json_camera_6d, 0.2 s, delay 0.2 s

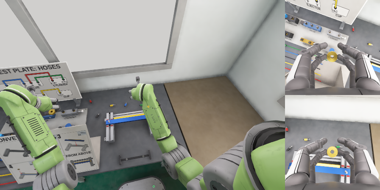R -33 -12 801, -17 -1 98, 96 -21 17, 25, tips 18 -20 147, 18 20 146, -18 20 146, -18 -22 147. L -484 72 656, -22 23 95, 88 -37 30, 24, tips 18 20 147, 18 -20 146, -18 -22 147, -18 20 146. Base. Camera 819, 0 -63 -78
{"right": {"position": [-0.033, -0.012, 0.801], "rotation": [-0.201, -0.979, -0.043, 0.964, -0.206, 0.168], "gripper": 0.025, "thumb": [0.018, -0.020, 0.147], "index": [0.018, 0.020, 0.146], "middle": [-0.018, 0.020, 0.146], "ring": [-0.018, -0.022, 0.147]}, "left": {"position": [-0.484, 0.072, 0.656], "rotation": [-0.417, -0.900, 0.125, 0.881, -0.366, 0.299], "gripper": 0.024, "thumb": [0.018, 0.020, 0.147], "index": [0.018, -0.020, 0.146], "middle": [-0.018, -0.022, 0.147], "ring": [-0.018, 0.020, 0.146]}, "base": [0.000, 0.000, 0.000]}

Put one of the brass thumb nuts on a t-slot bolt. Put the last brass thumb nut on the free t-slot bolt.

{"right": {"position": [-0.034, -0.012, 0.801], "rotation": [-0.202, -0.979, -0.042, 0.964, -0.206, 0.168], "gripper": 0.025, "thumb": [0.018, -0.020, 0.147], "index": [0.018, 0.021, 0.147], "middle": [-0.018, 0.001, 0.139], "ring": [-0.018, -0.002, 0.139]}, "left": {"position": [-0.484, 0.072, 0.656], "rotation": [-0.417, -0.900, 0.126, 0.881, -0.366, 0.299], "gripper": 0.024, "thumb": [0.018, 0.020, 0.146], "index": [0.018, -0.021, 0.146], "middle": [-0.018, -0.002, 0.140], "ring": [-0.018, 0.001, 0.140]}, "base": [-0.002, -0.017, -0.002]}
